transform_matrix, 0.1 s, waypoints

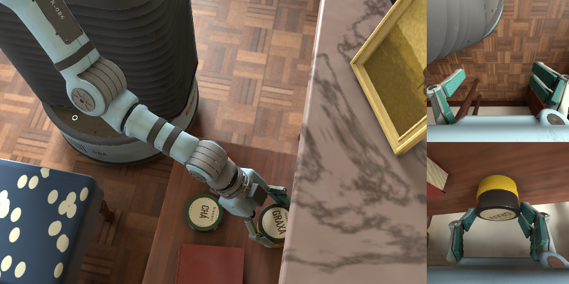R 559 -458 528, 65 -18 -74, 26 97 0, 83. L 266 212 531, 0 0 -100, 0 100 0, 120. Camera 511 -711 1470, -12 39 -91, 98 21 -3
right matrix: -0.717 0.259 0.647 0.559 0.190 0.966 -0.176 -0.458 -0.671 -0.003 -0.742 0.528; gripper: 0.083
left matrix: -1.000 0.000 0.000 0.266 0.000 1.000 0.000 0.212 0.000 0.000 -1.000 0.531; gripper: 0.120

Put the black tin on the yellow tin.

right matrix: -0.719 0.259 0.645 0.559 0.190 0.966 -0.177 -0.458 -0.668 -0.005 -0.744 0.527; gripper: 0.110
left matrix: -1.000 0.000 0.000 0.266 0.000 1.000 0.000 0.212 0.000 0.000 -1.000 0.532
